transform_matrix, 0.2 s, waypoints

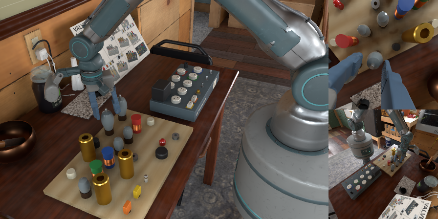R 607 208 109, 0 0 -100, 53 85 -1, 52. Camera -32 693 696, 48 -64 -59, -80 -60 0
matrix: -0.848 0.530 -0.005 0.607 0.530 0.848 -0.004 0.208 0.002 -0.006 -1.000 0.109; gripper: 0.052

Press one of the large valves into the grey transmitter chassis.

matrix: -0.848 0.530 -0.002 0.605 0.530 0.848 -0.003 0.210 0.000 -0.004 -1.000 0.088
